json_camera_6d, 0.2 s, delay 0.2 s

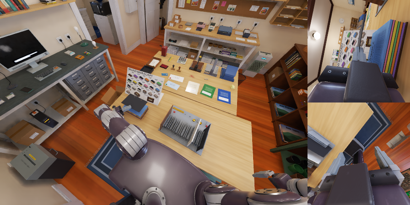R 522 391 471, 1 59 81, 39 74 -55, 94. L -221 42 951, 88 -39 28, 2 61 79, 1. Base. Head 33 54. Camera 918, 0 -59 -81
{"right": {"position": [0.522, 0.391, 0.471], "rotation": [0.919, -0.324, 0.224, 0.394, 0.740, -0.545], "gripper": 0.094}, "left": {"position": [-0.221, 0.042, 0.951], "rotation": [0.477, 0.693, -0.540, 0.016, 0.607, 0.794], "gripper": 0.001}, "base": [0.000, 0.000, 0.000], "head": [0.573, 0.937]}

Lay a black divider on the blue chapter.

{"right": {"position": [0.522, 0.391, 0.471], "rotation": [0.919, -0.323, 0.225, 0.394, 0.741, -0.544], "gripper": 0.094}, "left": {"position": [-0.220, 0.066, 0.979], "rotation": [0.485, 0.694, -0.532, 0.017, 0.601, 0.799], "gripper": 0.000}, "base": [0.000, 0.000, 0.000], "head": [0.573, 0.937]}
